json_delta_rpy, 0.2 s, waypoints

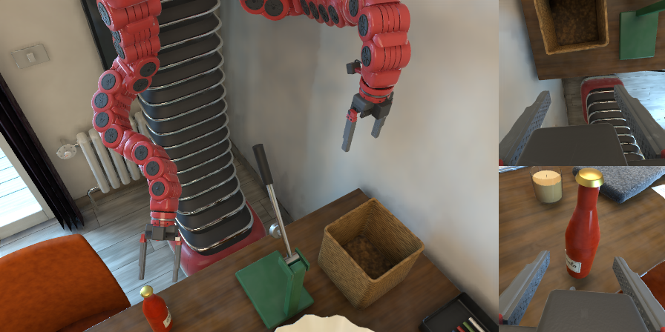R 560 -370 929, 67 -47 -57, -58 -82 0, 80. L 654 169 1252, 0 0 -100, 0 -100 0, 80. Camera 1106 -394 1927, -57 33 -75, 50 86 -1

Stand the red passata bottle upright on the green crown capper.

{"right": {"position": {"x": 29.3, "y": -20.7, "z": -24.8}}, "left": {"position": {"x": 0.2, "y": 0.1, "z": -0.1}}}
